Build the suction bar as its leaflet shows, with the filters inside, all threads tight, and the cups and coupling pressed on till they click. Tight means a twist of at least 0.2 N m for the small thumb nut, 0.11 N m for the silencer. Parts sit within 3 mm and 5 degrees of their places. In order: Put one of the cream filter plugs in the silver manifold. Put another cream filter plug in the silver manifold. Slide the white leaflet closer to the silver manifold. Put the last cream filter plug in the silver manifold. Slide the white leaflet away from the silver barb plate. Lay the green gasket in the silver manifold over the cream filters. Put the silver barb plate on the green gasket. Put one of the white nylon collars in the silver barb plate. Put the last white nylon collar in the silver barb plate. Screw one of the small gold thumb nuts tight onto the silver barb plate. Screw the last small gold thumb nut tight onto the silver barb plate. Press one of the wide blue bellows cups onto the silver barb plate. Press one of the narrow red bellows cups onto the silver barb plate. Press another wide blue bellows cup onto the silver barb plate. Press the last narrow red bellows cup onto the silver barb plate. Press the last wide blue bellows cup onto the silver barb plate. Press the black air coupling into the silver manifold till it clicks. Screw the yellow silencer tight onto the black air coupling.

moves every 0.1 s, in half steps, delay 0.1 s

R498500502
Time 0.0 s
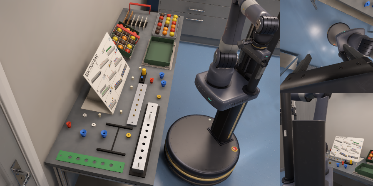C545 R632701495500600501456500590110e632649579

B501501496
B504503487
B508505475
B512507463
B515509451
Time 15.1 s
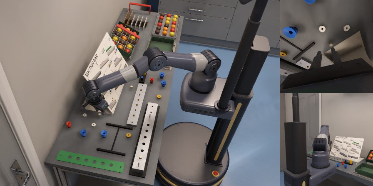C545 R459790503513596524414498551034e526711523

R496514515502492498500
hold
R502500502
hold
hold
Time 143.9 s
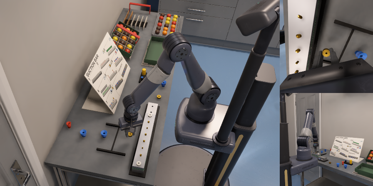C545 R501792467500600500409500458024e546664484

R530458420500432500500
R529464418500432500500
R529470416500434498500
R531474414498434498500
R530482412498434500500
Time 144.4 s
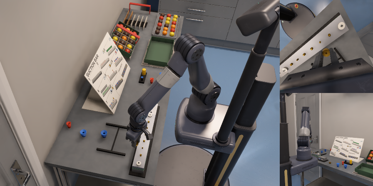C545 R509782444500600501452501412024e556660477

R529490416498436500500
R524502435500448500500
R518512459500464500500
R509512480498480500500
R503508495498492498500
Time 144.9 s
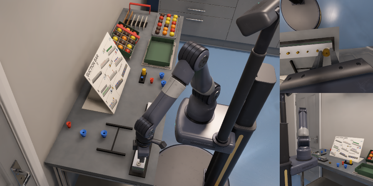C545 R516780425500600501503501400024e558663468

hold
R500500502500500500500
hold
hold
hold
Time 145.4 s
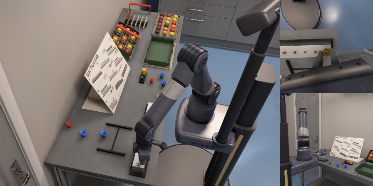C545 R516782424500600500507500400024e558663467

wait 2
R490500504
R480504503
R482510503
R488514502
R494516503
R500516502
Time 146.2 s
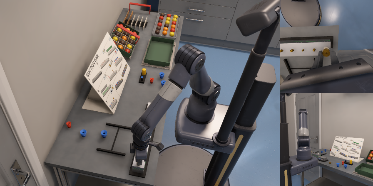C545 R512784424501600500506500400024e555665466

R502510502
hold
hold
R502504502500546500500
R502504502500592500500
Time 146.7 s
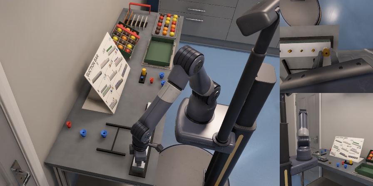C545 R512786424500600500502500400024e554666465

R502504502500606500500
R502504502498608500500
R500504502498610500500
R500504502498610498500
R500504502498608498500
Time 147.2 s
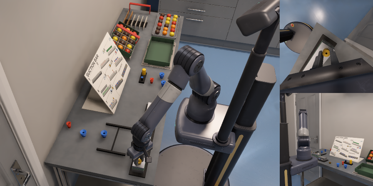C545 R512786424500600500417500445023e554666465

R500504502498608500500
R500504502498610500500
R500504502498610500500
R500504502498612500500
R500504502498610500500
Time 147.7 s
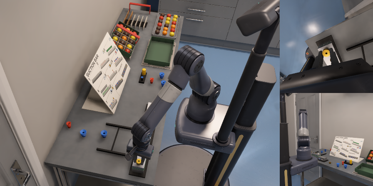C545 R512786424499600500409500542023e554666465

R500504502498610500500
R500504502498610500500
R500504502498608500500
R500504502498608498500
R500504502498610498500
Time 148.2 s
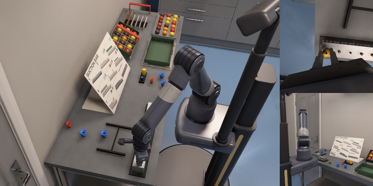C545 R512786424499600500488500599023e554666465

R500504502498612500500
R500504502498608500500
R501504504498608500500
R501504504498610500500
R501504504498610500500
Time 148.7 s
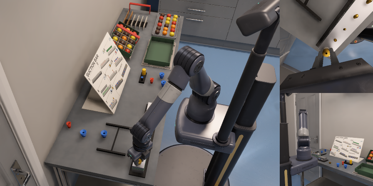C545 R512786424500600501579500561023e554666465

R501504504498612500500
R501504504498608500500
R501504504498610500500
R501504504500604500500
R501504504500564500500
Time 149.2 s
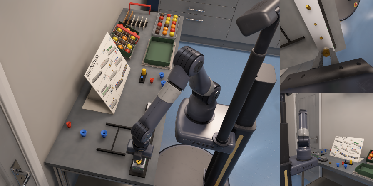C545 R512786424500600500594500465023e554666465

R501504504500524500500
hold
hold
R501504504500500500515
R501504504500500500512
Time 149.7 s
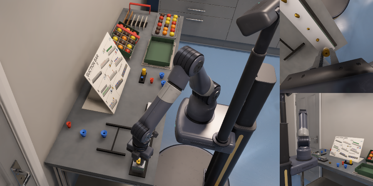C545 R512786424500600500585500448023e554666465

hold
R502498502
R502498502500492500500
R502498502500454500500
R500498502500414500500
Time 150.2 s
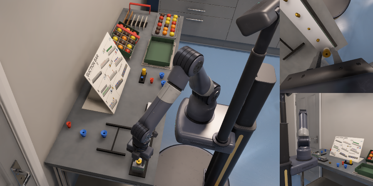C545 R512787424500600500589500454035e554666465

R500498500500396500500
R500498500500392500500
R502498502500390502500
R500498502500392502500
R500498502500390500500
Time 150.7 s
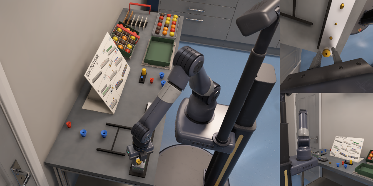C545 R512786424499600500588501548035e554666465

R500500502502390500500
R502500502502392500500
R502498502500392500500
R500498502500392500500
R500498502500392500500
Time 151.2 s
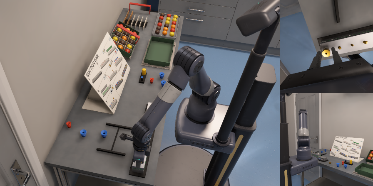C545 R512786424499600500504500600035e554666465

R500498502500390500500
R500498502500390500500
R502498502500392502500
R502498502500392502500
R502498502500392500500
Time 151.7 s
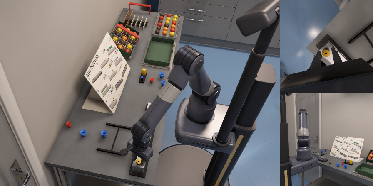C545 R512786424499600499416500555035e554666465

R500500500502392500500
R500500502502392502500
R502498502500390500500
R502498502500392500500
R500498502500392500500
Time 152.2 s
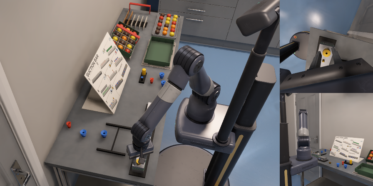C545 R512786424500600499410500456035e554666465

R500498502500392500500
R500498502500390502500
R500498502500390502500
R502498502500390500500
R502498502500392500500
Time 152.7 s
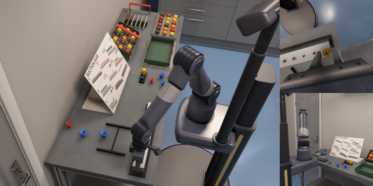C545 R512786424500600500491500400035e554666465

R500500502500398500500
R500500502500436500500
hold
hold
hold
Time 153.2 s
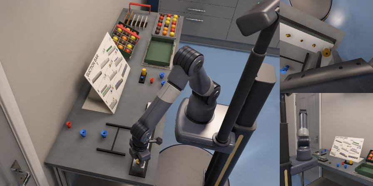C545 R512786424501600500548500412035e554666465

R500498502500500502480
hold
R502498502500500500500
hold
R500498502500524500500
R502498502500564500500
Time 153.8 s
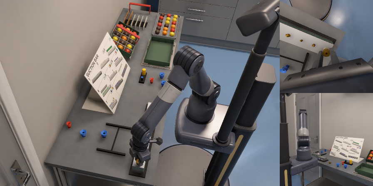C545 R512786424500600500548500412025e554666465

R502498502500590500500
R502498502498600500500
R502498502498602500500
R502498502498604498500
R502498502498602498500
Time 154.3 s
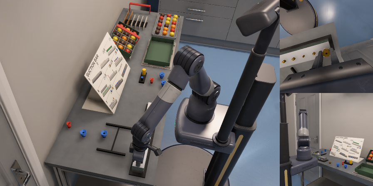C545 R512786424500600500472500404025e554666465

R502498500498600500500
R502498500500600500500
R502498500498600500500
R502498500498602500500
R502498500498602498500
